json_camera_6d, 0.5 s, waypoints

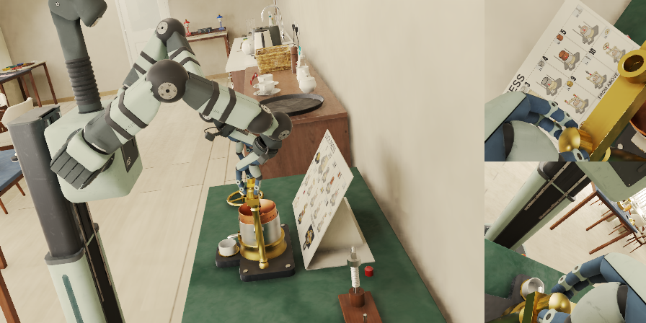R 24 75 1236, 15 93 35, -84 -6 53, 18, tips 16 24 104, 19 54 105, 6 56 106, -9 35 48. L 26 6 1425, 16 92 35, -98 11 16, 19, tips 13 -25 104, 20 -57 105, 2 -57 105, -8 -35 48. Base. Camera 759, -15 -93 -34
{"right": {"position": [0.024, 0.075, 1.236], "rotation": [-0.514, 0.372, -0.773, -0.844, -0.062, 0.532], "gripper": 0.018, "thumb": [0.016, 0.024, 0.104], "index": [0.019, 0.054, 0.105], "middle": [0.006, 0.056, 0.106], "ring": [-0.009, 0.035, 0.048]}, "left": {"position": [0.026, 0.006, 1.425], "rotation": [-0.108, 0.369, -0.923, -0.982, 0.106, 0.158], "gripper": 0.019, "thumb": [0.013, -0.025, 0.104], "index": [0.020, -0.057, 0.105], "middle": [0.002, -0.057, 0.105], "ring": [-0.008, -0.035, 0.048]}, "base": [0.000, 0.000, 0.000]}

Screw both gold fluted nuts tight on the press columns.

{"right": {"position": [0.025, 0.075, 1.236], "rotation": [-0.895, 0.278, -0.350, -0.420, -0.256, 0.871], "gripper": 0.003, "thumb": [0.016, 0.064, 0.082], "index": [0.017, 0.032, 0.095], "middle": [0.004, 0.033, 0.094], "ring": [-0.009, 0.036, 0.046]}, "left": {"position": [0.027, 0.006, 1.424], "rotation": [-0.631, 0.362, -0.686, -0.760, -0.116, 0.639], "gripper": 0.004, "thumb": [0.019, -0.063, 0.081], "index": [0.017, -0.035, 0.096], "middle": [0.005, -0.037, 0.094], "ring": [-0.008, -0.036, 0.047]}, "base": [0.000, 0.000, -0.001]}
